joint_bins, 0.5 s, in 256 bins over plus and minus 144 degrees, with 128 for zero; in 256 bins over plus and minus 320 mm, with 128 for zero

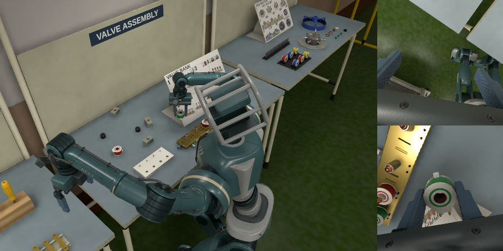R joints 85 74 -74 115 93 -100 -71, 388 -340 939, 0 0 -100, 92 38 0, 43. L joints -9 136 19 79 134 -102 6, 395 427 1188, 0 0 -100, 0 -100 0, 110. Torso joints 324. Base. Camera -177 885 2039, 29 -69 -66, -92 -39 0

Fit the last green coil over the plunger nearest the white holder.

126 128 129 133 129 128 179 87 128 128 128 128 128 128 128 255 128 128 128 128
